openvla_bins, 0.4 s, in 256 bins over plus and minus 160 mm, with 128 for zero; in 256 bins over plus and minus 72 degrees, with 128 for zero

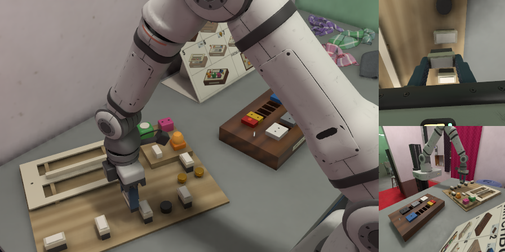R -136 158 922, 0 78 62, 47 55 -69, 44. Base. Camera 788, -1 -78 -62

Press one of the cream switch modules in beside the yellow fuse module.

180 85 161 128 122 123 75 128 128 128
